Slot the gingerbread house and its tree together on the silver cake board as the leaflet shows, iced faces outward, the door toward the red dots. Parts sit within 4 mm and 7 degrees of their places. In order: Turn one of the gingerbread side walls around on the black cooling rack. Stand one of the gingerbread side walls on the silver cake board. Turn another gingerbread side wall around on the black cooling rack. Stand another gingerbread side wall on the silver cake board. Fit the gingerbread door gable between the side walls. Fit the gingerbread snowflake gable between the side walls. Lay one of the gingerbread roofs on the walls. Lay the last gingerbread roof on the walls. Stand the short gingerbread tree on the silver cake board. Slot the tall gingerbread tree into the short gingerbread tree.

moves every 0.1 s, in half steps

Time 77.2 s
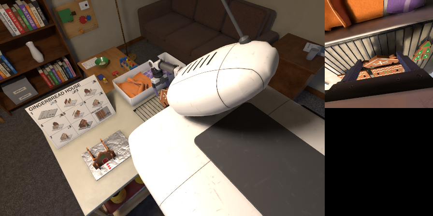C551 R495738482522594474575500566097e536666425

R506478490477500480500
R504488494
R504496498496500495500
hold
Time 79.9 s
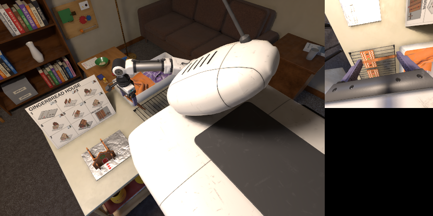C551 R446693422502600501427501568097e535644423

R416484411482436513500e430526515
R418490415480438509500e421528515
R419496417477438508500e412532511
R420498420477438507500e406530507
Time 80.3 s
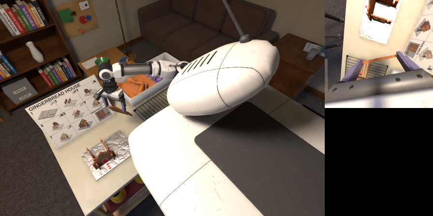C551 R430691405497599487405501530097e519649426

R419508423476438505500e398536500
R419514428477438502500e390536492
R423526430478438500500e384542484
R425534436477438498500e380540475
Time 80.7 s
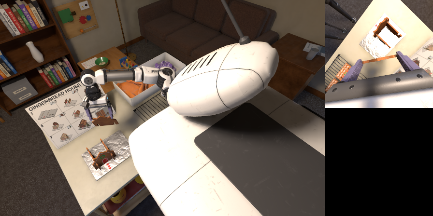C551 R415693392503596472400501491097e497657424

R426542442475438494500e379536464
R428550450476440491500e380512453
R433558457479442488500e387498443
R447556468485456492500e409494448
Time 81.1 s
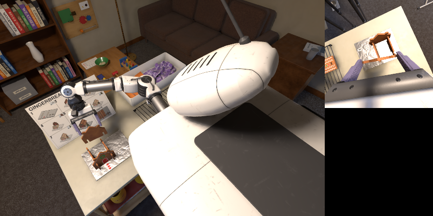C551 R399704380526588461416501446097e473661415

R469550481491474495500e447508468
R488540494496490500500e481516489
R498520501
hold
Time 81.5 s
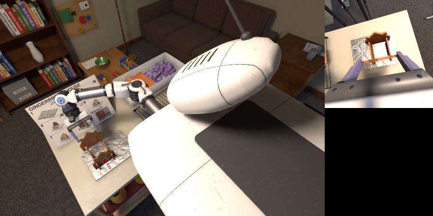C551 R395712377532586460423500436097e466662411

hold
hold
hold
hold
R500496500502500499500
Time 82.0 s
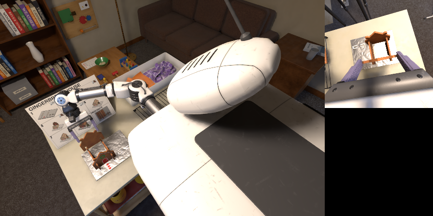C551 R395712378532586460423500436097e466662411

R501502497503500501500
R500508496504500503500
R501512497
R502512499
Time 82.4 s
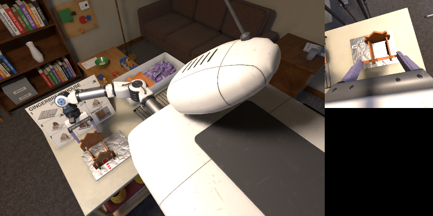C551 R395713377531587462423500436097e466663411

R502512499
R499512498
R499512498
R500512500
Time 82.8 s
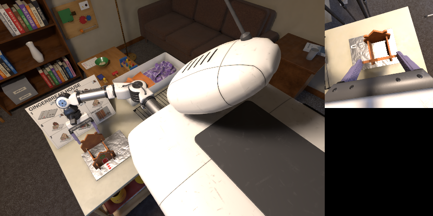C551 R395715377531587462423500436097e466664411

R500512500
R500510500
R499510498
R500510500
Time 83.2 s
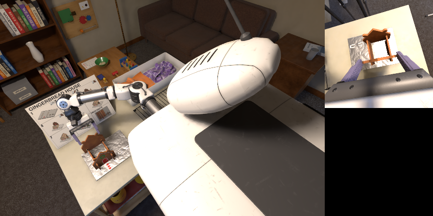C551 R395717377531587462423500436097e466665411

R500512500
R500512500
R500512500
R500510500
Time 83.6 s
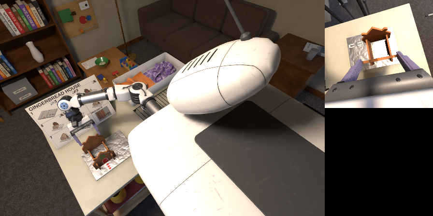C551 R395720377531587462423500436097e466667411

R500508500
R500508500e500496500
R500510500
R498510501
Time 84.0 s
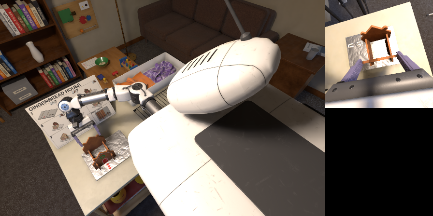C551 R395722377531587462423500436097e466667411

R500512500
R500512500
R500512500
R500512500
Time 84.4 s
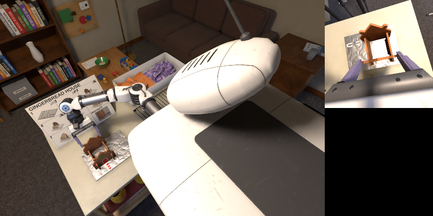C551 R395724377531587462423500436097e466668411

R500512500
R500512500
R500512500
R500512500
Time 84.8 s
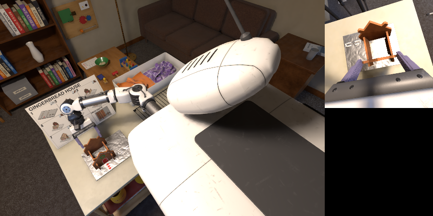C551 R395727377531587462423500436097e466670411

R500510500
R500508500
hold
hold
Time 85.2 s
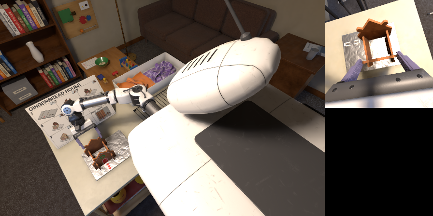C551 R395729377531587462423500436097e466671411

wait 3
R500502500
hold
R500502500
hold
hold
R500500500500500500514
R500500500500500500512
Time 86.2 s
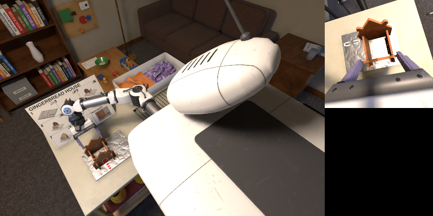C551 R395729377531587462423500436097e466671411

hold
hold
hold
hold
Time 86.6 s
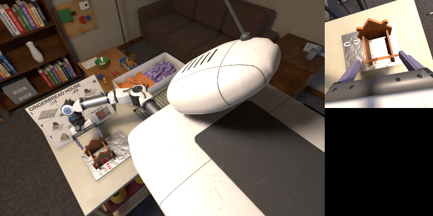C551 R395729377531587462423500436109e466671411

hold
hold
R499478503
R500454504e502472504
R506430508501508502500e514458511
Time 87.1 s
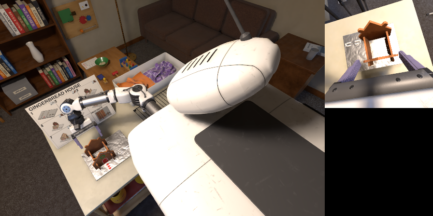C551 R395726377531587462423500436109e466669411

R518426516503516501500e533458524
R543436535505530502500e571466542
R566458551506540504500e605476554
R584476560507542506500e629484556
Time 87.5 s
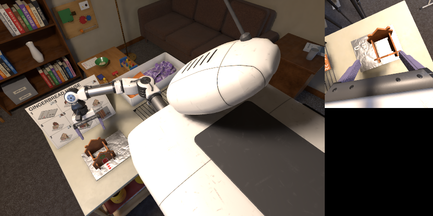C551 R403713383522589460412500452109e479662419

R591490561508538503497e632488546
R595498561508534503500e632492535
R599504559507532501500e631494524
R599508559507530501500e629496514
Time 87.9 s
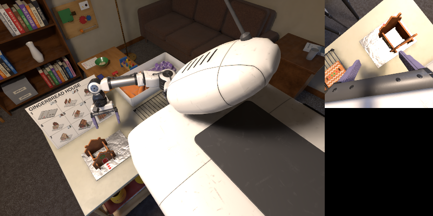C551 R422711395510592461403500475109e506660426

R600510557507528501500e624494505
R598512558509528500500e623496497
R597514556509528500500e618496488
R597516556508526498500e613498482
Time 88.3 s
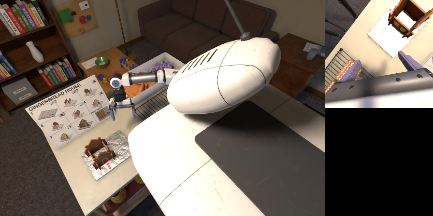C551 R441714407501594466400500495106e531659426

R597520556508526498500e610498475
R599520555510526498500e607498469
R602520556510528498500e604498462
R603520558510528498500e599498457
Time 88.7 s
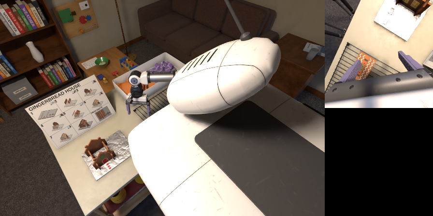C551 R459717416497596471401500511106e553659419

R601524559510528498500e593500454
R596526558510526498500e582500453
R594526557512528497500e573500452
R594526559511530495500e565498454
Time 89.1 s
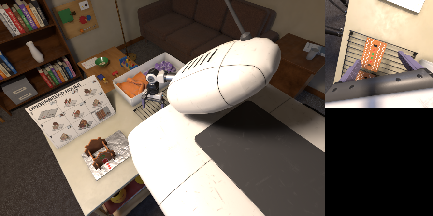C551 R481723429493598480406500533106e570659409

R595526561511530495500e558498455
R595528561513530494500e550500456
R595530561512532492500e545500459
R595532561512534492500e537502462
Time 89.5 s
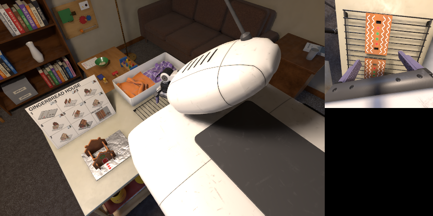C551 R501728441493599489415500553106e581659400

R594534564513536490500e530502470
R588540560513536490500e522506476
R578546554511534490500e515510484
R553548537507524492500
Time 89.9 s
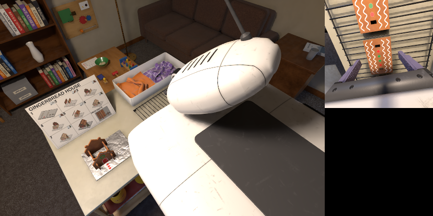C551 R519736453498600498431500572106e586660395

R525542519505512496500
R505528506
R501512502502500499500
hold
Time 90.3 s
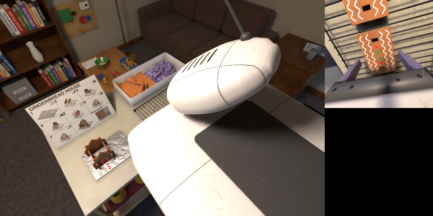C551 R522742456500600500435500576106e586663395

hold
hold
R501516502
R504532503
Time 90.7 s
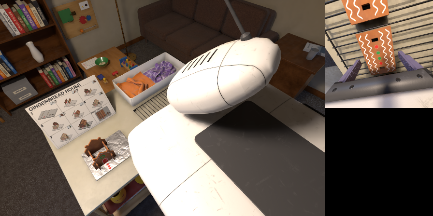C551 R522744456500600500434500575106e586664395

R503540501
R500532500
R499518498
hold
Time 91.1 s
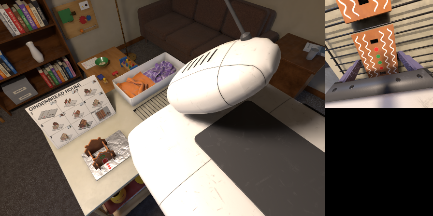C551 R522750456500600500434500575106e585668395

R500500500
R500500500500498500487
hold
hold
hold
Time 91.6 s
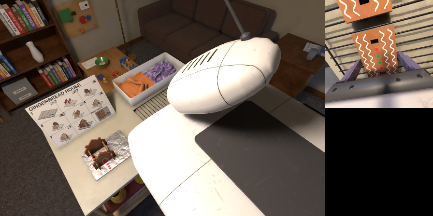C551 R522750456500600500434500575101e585668395

hold
hold
R500496500
R500478500
R500458500e503472496
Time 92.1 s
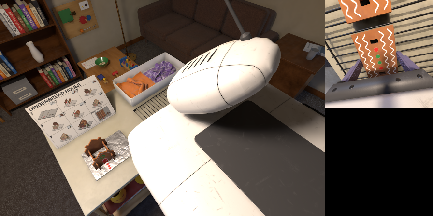C551 R522747456500600500434500575096e585667395

R500450500e503470496
R500456500e505474496
R500474500e502486499
R501490502
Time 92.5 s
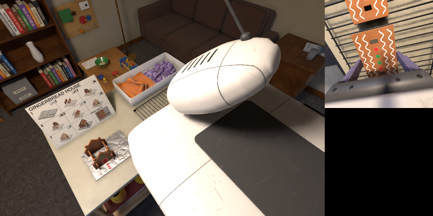C551 R522740456500600500434500575096e586662395

hold
hold
hold
R480496485504492505500
R459494469508482507500
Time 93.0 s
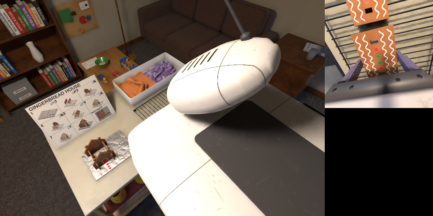C551 R520739454498600502431498572096e586662394

R435492451510472513500e512504488
R421492440512466516500e512508488
R408488433513462518500e508512489
R406482432513460518500e504516494
